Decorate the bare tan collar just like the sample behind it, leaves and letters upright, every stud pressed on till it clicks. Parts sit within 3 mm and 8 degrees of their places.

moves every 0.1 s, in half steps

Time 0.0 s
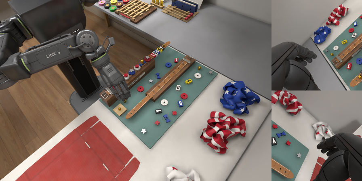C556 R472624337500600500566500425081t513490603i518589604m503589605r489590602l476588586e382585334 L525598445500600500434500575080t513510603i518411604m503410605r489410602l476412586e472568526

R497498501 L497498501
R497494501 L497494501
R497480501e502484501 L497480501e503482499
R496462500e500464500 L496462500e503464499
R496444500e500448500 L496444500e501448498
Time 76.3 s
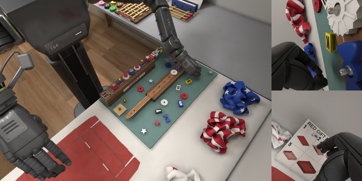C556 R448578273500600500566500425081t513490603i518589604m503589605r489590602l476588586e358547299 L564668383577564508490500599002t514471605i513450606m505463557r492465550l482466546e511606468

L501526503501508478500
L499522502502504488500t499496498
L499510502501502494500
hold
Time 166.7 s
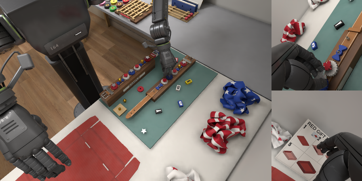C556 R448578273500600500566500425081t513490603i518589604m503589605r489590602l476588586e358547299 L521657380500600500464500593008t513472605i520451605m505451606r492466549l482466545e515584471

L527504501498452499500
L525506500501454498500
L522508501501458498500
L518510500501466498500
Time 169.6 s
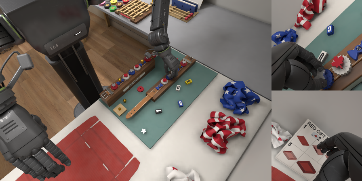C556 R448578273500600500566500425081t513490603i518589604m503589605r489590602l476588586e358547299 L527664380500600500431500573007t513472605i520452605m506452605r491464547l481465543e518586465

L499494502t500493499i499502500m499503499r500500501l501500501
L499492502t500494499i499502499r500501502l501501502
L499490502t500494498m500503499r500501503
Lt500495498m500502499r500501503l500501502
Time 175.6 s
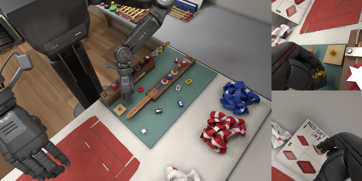C556 R448578272500600500566500425081t513490603i518589604m503589605r489590602l476588586e358546299 L473662353500600500494500600009t513471605i520448606m506449606r492466550l482466545e521592429

L614450538500476500500t500492498r500499499l500499499e512446597
L628474541500474500500e504460599
L631490542501472498500
L630502542501474498500
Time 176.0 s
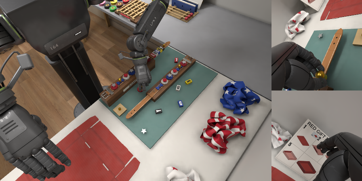C556 R448578273500600500566500425081t513490603i518589604m503589605r489590602l476588586e358546299 L494655360500600500479500598009t512471605i520449606m506450606r492466549l482465544e522584446

L622510540501476498500
L595520530500480500500
L563526522500486500500
L532522512
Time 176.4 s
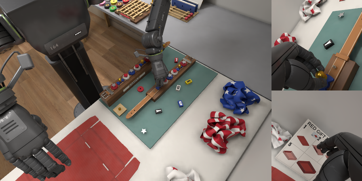C556 R448578273500600500566500425081t513490603i518589604m503589605r489590602l476588586e358546299 L511658366499600500468500595009t512471605i520449606m506450606r492466549l482465544e521584455

hold
hold
hold
hold
L499504502
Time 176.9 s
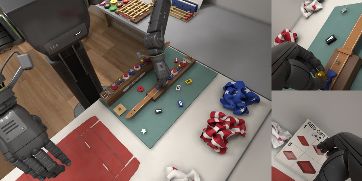C556 R448578273500600500566500425081t513490603i518589604m503589605r489590602l476588586e358546299 L513660367500600500467500594009t512471605i520449606m506450606r492466549l482465544e521585456

L500508500501498498500
L500510500
L497510501
hold
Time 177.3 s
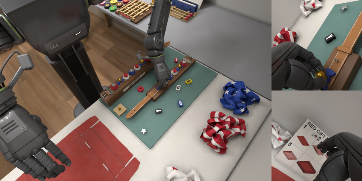C556 R448578273500600500566500425081t513490603i518589604m503589605r489590602l476588586e358546299 L513662367500600501466500594009t512471605i520449606m506450606r492466549l482465544e521585455

hold
hold
hold
L499502502t501487495i499506498m499507497r500499499
L499506502t501483494i499508498m499508497
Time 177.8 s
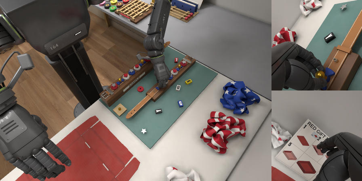C556 R448578273500600500566500425081t513490603i518589604m503589605r489590602l476588586e358546299 L513662367500600501466500594008t512471605i520449606m505450606r492465549l482465544e521586455

L499508502i499508497l500500499
L499508502m500508496r500499499
L500508500
hold
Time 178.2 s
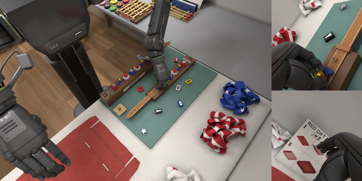C556 R448578273500600500566500425081t513490603i518589604m503589605r489590602l476588586e358546299 L513663367500600500466500594007t512471605i520450605m505451605r492464548l482465543e521586455

hold
hold
hold
L497498501
Lt501492497i499503499m500503499
